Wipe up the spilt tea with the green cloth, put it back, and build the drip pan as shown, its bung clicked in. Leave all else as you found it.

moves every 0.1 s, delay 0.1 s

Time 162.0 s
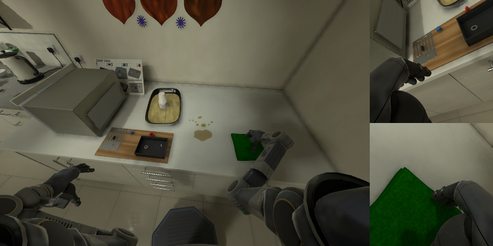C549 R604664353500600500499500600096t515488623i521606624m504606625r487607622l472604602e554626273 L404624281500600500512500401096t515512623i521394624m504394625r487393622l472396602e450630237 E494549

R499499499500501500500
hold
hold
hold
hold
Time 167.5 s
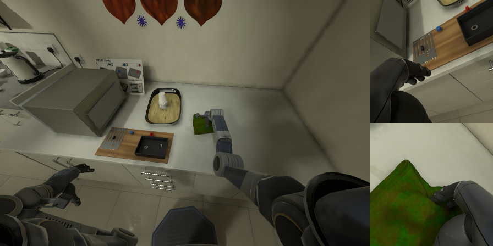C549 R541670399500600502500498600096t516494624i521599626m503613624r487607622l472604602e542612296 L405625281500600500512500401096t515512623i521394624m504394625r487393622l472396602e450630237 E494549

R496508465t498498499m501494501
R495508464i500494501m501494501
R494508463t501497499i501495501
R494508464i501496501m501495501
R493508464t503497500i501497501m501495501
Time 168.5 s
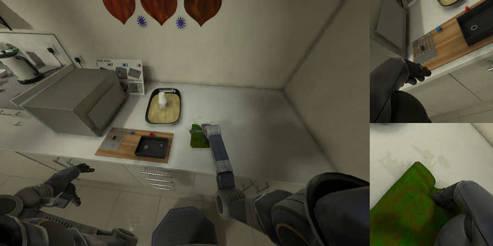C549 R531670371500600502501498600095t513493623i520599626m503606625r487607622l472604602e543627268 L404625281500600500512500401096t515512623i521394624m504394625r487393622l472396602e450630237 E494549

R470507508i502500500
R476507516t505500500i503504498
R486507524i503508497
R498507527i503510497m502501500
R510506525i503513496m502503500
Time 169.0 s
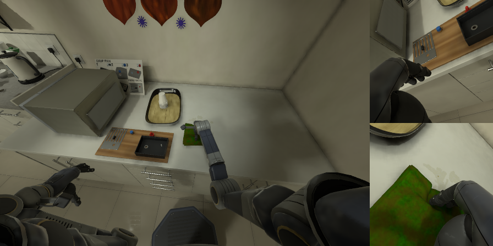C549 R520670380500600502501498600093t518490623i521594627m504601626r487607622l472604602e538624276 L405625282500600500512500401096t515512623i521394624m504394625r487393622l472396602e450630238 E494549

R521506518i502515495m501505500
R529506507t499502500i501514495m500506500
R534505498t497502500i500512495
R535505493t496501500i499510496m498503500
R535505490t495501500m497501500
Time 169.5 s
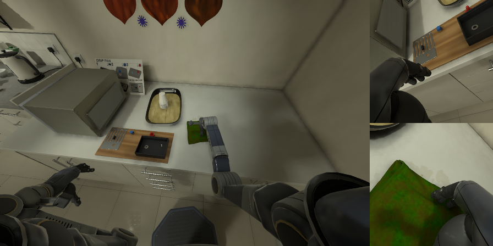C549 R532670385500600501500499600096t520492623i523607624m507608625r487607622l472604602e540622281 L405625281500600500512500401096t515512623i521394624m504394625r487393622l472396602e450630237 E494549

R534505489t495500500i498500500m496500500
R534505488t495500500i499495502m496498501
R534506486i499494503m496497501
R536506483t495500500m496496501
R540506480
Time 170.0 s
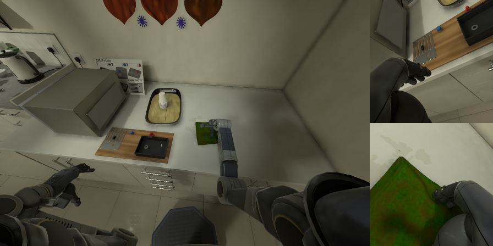C549 R548671380500600501500499600096t517493623i521607624m505610625r487607622l472604602e545624277 L405625281500600500512500401096t515512623i521394624m504394625r487393622l472396602e450630237 E494549

R544507477t495500500i500499501m497495501
R548507475m498495501
R552507473t495499499m498495501
R553507472m498495501
R554507471m498495501
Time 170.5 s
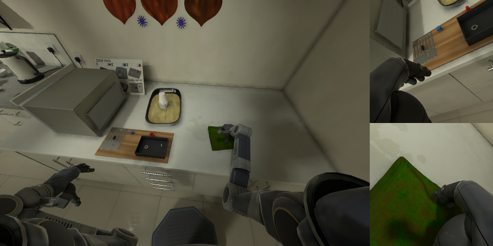C549 R571671370500600501500499600096t516494623i521606624m504608625r487607622l472604602e550627271 L405625281500600500512500401096t515512623i521394624m504394625r487393622l472396602e450630237 E494549

R554507471
R553507472m498495501
R551507472m498494502
R546506475
R538506479t497499500i499499500
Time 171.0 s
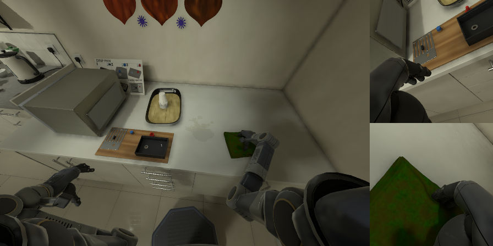C549 R597671357500600502500498600096t515493623i521606624m504608625r487607622l472604602e554627269 L405625281500600500512500401096t515512623i521394624m504394625r487393622l472396602e450630237 E494549

R526507485
R513507491m498494501
Rt498499500
Ri500498500m498493501
Ri500497501
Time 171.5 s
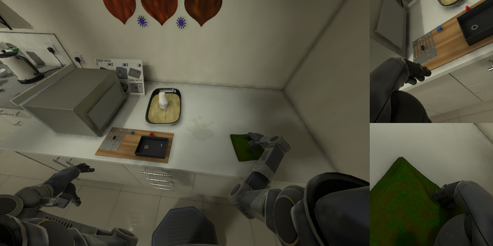C549 R605671353500600502500498600096t515493623i521605624m504607625r487607622l472604602e557627271 L405625281500600500512500401096t515512623i521394624m504394625r487393622l472396602e450630237 E494549

R503507495i500496501
Ri500495502
Rt498499499i500494502m499494501
Ri500493502
Ri500493502
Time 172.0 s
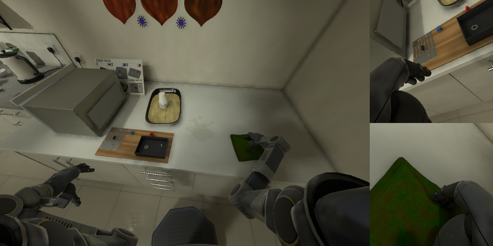C549 R605670353500600501500499600096t516493623i521602625m504606625r487607622l472604602e557627271 L405625281500600500512500401096t515512623i521394624m504394625r487393622l472396602e450630237 E494549

Rt498500500
Ri500494502
hold
Ri500494501m499495502
Ri500495501
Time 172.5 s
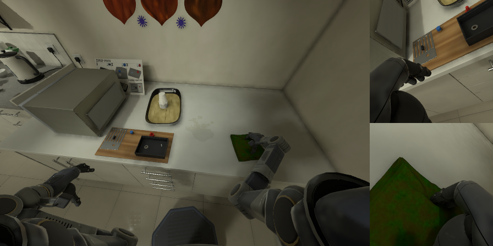C549 R605670353500600502500498600095t516493623i521600626m504605625r487607622l472604602e557627271 L405625281500600500512500401096t515512623i521394624m504394625r487393622l472396602e450630237 E494549

R502507495498500500500i500497500
hold
Ri500498500m498496501
Rt498500500
hold
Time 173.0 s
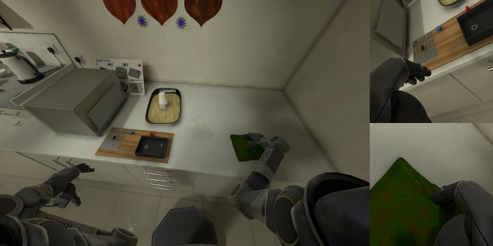C549 R605670353500600502500498600094t516493623i521599626m504606626r487607622l472604602e557627271 L405625281500600500512500401096t515512623i521394624m504394625r487393622l472396602e450630237 E494549

Ri501497501
Ri501496501
Rm499496500
Ri500496501
Ri500496501m499497500
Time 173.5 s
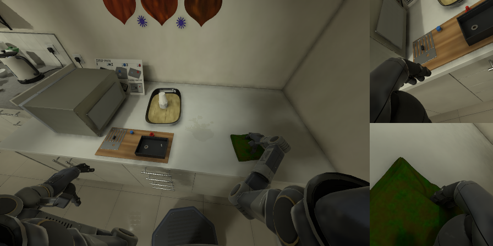C549 R605670353500600502500498600094t516494623i521599626m504606625r487607622l472604602e557627271 L405625281500600500512500401096t515512623i521394624m504394625r487393622l472396602e450630237 E494549

Ri500495501
hold
hold
hold
Rm499498501
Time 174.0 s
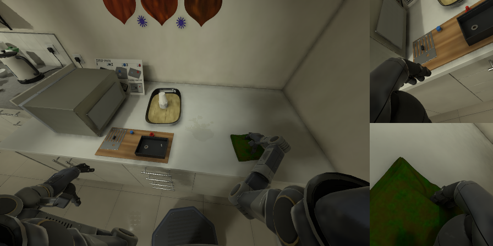C549 R605670353500600502500498600094t516493623i521598626m504606625r487607622l472604602e557627271 L405625281500600500512500401096t515512623i521394624m504394625r487393622l472396602e450630237 E494549

Ri499495501
Ri499494501
hold
hold
Rm499498501
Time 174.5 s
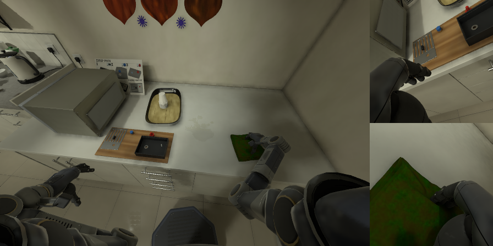C549 R605670353500600502500498600093t516494623i521598626m504606625r487607622l472604602e557627271 L405625281500600500512500401096t515512623i521394624m504394625r487393622l472396602e450630237 E494549

Ri500494501
hold
Rm499499501
hold
hold
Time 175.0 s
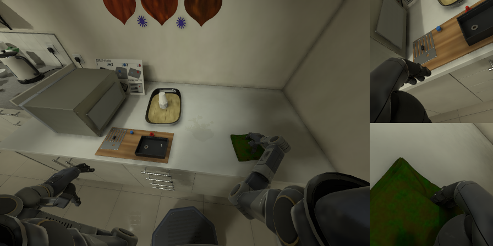C549 R605670353500600502500498600093t516494623i521597626m504606626r487607622l472604602e557627271 L405625281500600500512500401096t515512623i521394624m504394625r487393622l472396602e450630237 E494549

R502507496
Rm499499500
hold
Rt497499500
hold
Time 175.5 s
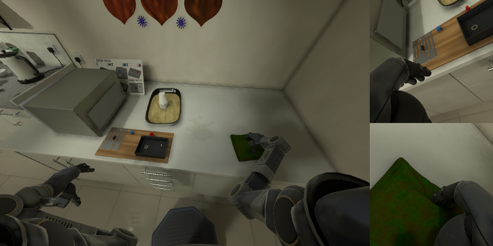C549 R605670353500600502500498600093t516494623i521597626m504606625r487607622l472604602e557627271 L405625281500600500512500401096t515512623i521394624m504394625r487393622l472396602e450630237 E494549

hold
hold
Rm499500500
hold
hold
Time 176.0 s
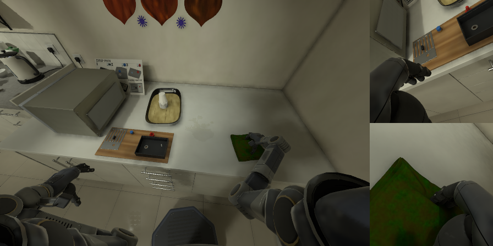C549 R605670353500600502500498600093t516494624i521597626m504606625r487607622l472604602e557627271 L405625281500600500512500401096t515512623i521394624m504394625r487393622l472396602e450630237 E494549

hold
hold
Rm499500501
hold
hold
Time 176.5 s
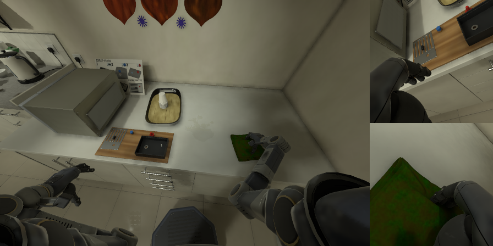C549 R605670353500600502500498600093t516494624i521597626m504606625r487607622l472604602e557627271 L405625281500600500512500401096t515512623i521394624m504394625r487393622l472396602e450630237 E494549

hold
hold
Rm499501500
hold
hold
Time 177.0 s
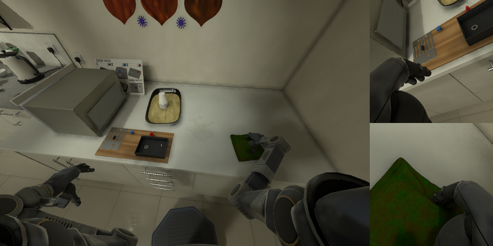C549 R605670353500600502500498600093t516494624i521597626m504606625r487607622l472604602e557627271 L405625281500600500512500401096t515512623i521394624m504394625r487393622l472396602e450630237 E494549

Rt498498499
hold
Li498500500m500512501r500507501l500501500
Rt498499500 Li496500500m500543488r500533498l502518507
Li495500500m501559464r502562474l505549500
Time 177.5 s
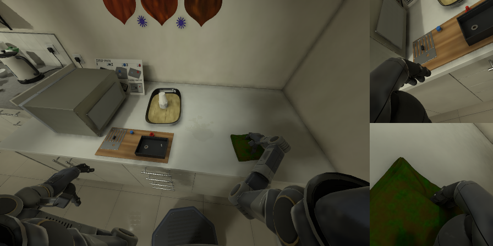C549 R605670353500600502500498600094t516493623i521597626m504606625r487607622l472604602e557627271 L405625281500600500512500401096t515512623i520394624m504401626r487397622l472397603e450630237 E494549

Lm502545454r502556453l507563475
Li498500500m502521465r503532451l505545455
Ll503517458
Lm501502493r500501490l500501479
Lm500500495l501500496
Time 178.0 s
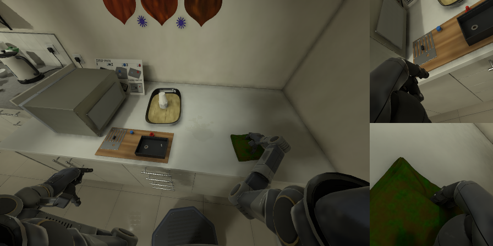C549 R605670353500600502500498600093t516494623i521597626m504606625r487607622l472604602e557627271 L405625281500600500512500401072t515512623i516395624m506456579r490460570l478462564e450630237 E494549

Lr500500498l501500498
R502502496 L502501505t500493501i500507501r500499496l501499498
R502491496 L502503516500501500500t500488501i500511501r500499497
R502476496i500495501 L503506528500503500500t500487501i500512501
R501460496t500497500i500501500 L502509539500503500500t500487500i500513500
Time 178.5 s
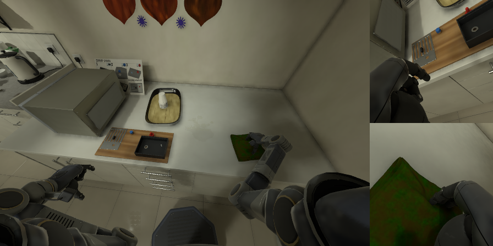C549 R605668352500600500500500600092t514493623i521593627m503607625r487607622l472604602e556627271 L405626286500600500511500401059t515503624i516404625m506456574r490460567l479461560e449630237 E494549

R498453490t501495500i500510498m501499500 L501512546501503500500t500487500i500514500
R496454478i500513498 L501513550501504500500t500487500i500513500
R496460467i500510498 L502512551501504500500t500487500i500512500
R496470460i500505499 L502512552501504501500t500496500i500504500r500500499
R496480461 L503512551501504501500t501485498i501515498m500500498r500500497l500500498
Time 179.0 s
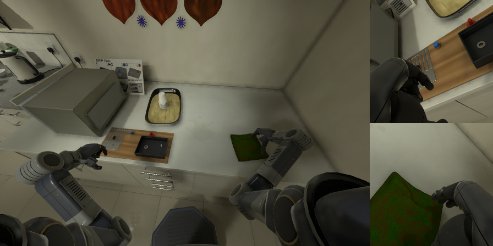C549 R604645341501600501500499600096t515488623i521605625m504606625r487607622l472604602e557627270 L406632312501600499503499400030t515485624i516423625m506456574r490460567l479461560e443630243 E494549

R496486468 L503512551501503500500t500498500i500503500m500501500r500500499l500501500
R497491478 L502512552501503500500t500498500i499501500
L502513553501504501500m500500501r500500501l500500501
R500500497 L502513552501504501500
L502512551501504500500
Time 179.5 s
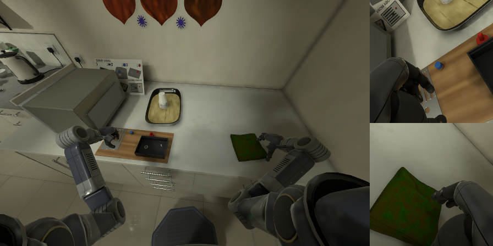C549 R603640330500600500500500600096t515488623i521604625m504606625r487607622l472604602e555629264 L407639341500600499496499400024t515480624i515427625m506457574r490460566l479461560e436627256 E494549

L502512551501504500500
L502514551501503500500
L501517547502503500500
L501522539
L501524529
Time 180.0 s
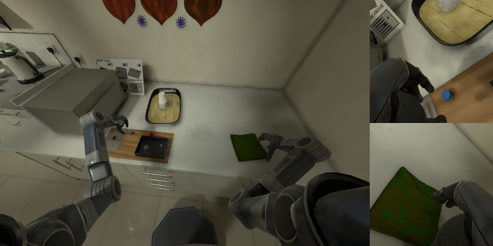C549 R603640329500600500500500600096t515488623i521604625m504606625r487607622l472604602e555629264 L408648368500600499489499401024t515480624i515426625m506456574r490460566l479461560e430618273 E494549

L501521519
L500515510501500501500
L500507503
hold
hold
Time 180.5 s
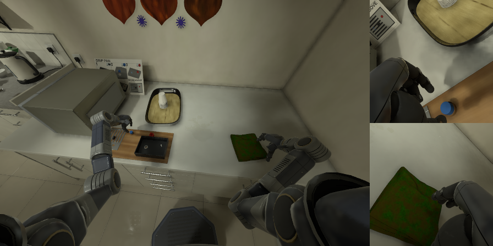C549 R603640329500600500500500600096t515488623i521604625m504606625r487607622l472604602e555629264 L408656376499600500489500401024t515480624i515426625m506456574r490460566l479461560e429614279 E494549

hold
hold
L499499499
hold
hold
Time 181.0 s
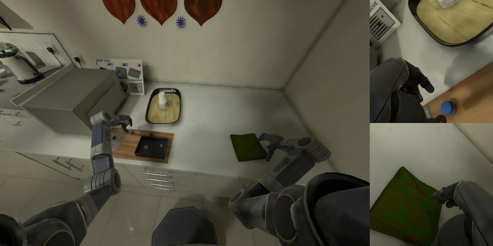C549 R603640329500600500500500600096t515488623i521604625m504606625r487607622l472604602e555629264 L408656376499600500489500401024t515480624i515426625m506456574r490460566l479461560e429614278 E494549

hold
L500507499500500499500t500499500
L499515498t500491499i501508499m500500499r500500499l500500499
L499518498t500497500i500502500m500500501r500500501l501500500
R500499499 L499517498t500492499i501508499m500500499r500500499l500500499
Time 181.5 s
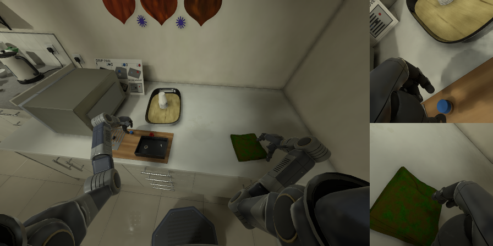C549 R603640329500600500500500600096t515488623i521604625m504606625r487607622l472604602e555629264 L408661376500600500489500401018t515476624i515430625m506456574r490460565l478461559e429615278 E494549

L500514499t501483496i502517496m500500497r500500497l500500498
L500510499t500502501i500498501m500499500r500500501l500500501
L500504499m500500501r500500501l501500501
L500503498t499509502i498490502r500500502
Li499496500
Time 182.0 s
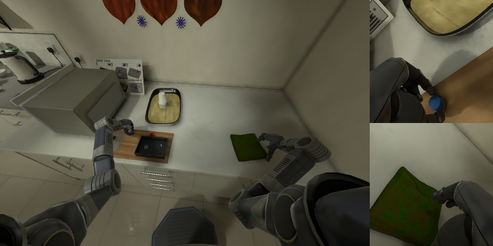C549 R603640329500600500500500600096t515488623i521604625m504606625r487607622l472604602e555629264 L408666376500600500489500401017t515475624i516430625m506456574r490460566l479461560e429615278 E494549

Lt500502500
Li500501500
Lt500499499
hold
hold
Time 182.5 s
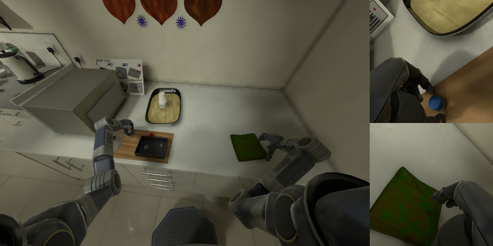C549 R603640329500600500500500600096t515488623i521604625m504606625r487607622l472604602e555629264 L408666376500600500489500401020t515478624i515429626m506457574r490460566l479461560e429615278 E494549

hold
L500498499t500496501i500506500
hold
Lt500496500i500506500
Lt500494500i500506500
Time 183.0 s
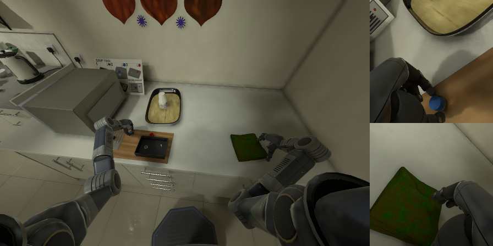C549 R603640329500600500500500600096t515488623i521604625m504606625r487607622l472604602e555629264 L408666376500600500489500401014t515474625i515433626m506457574r490460566l479461560e429615278 E494549

Lt500494500i500506500
Lt500495500
Lt500498499i501504499
Lt500494498i501509497m500500499r500500499l500500499
Lt501489497i502513496m500500497r500500497l500500497
